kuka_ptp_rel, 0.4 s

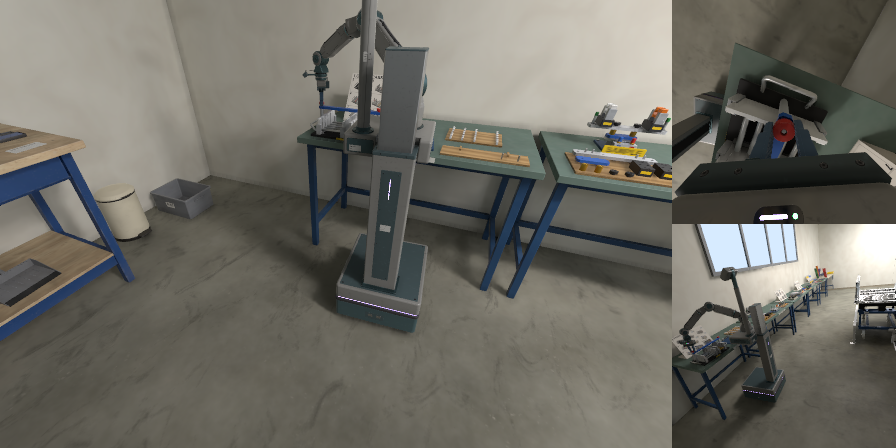R joints -44 51 21 76 -19 56 -43, 408 514 163, 0 1 -100, 93 36 0, 28. Torso joints 611. Base. Camera -1295 -132 569, 78 26 -57, 31 -95 0

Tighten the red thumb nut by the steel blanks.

PTP_REL {A1 -6.83, A2 -1.39, A3 -11.57, A4 0.10, A5 10.72, A6 -1.50, A7 44.55}
GRIP(0.2)
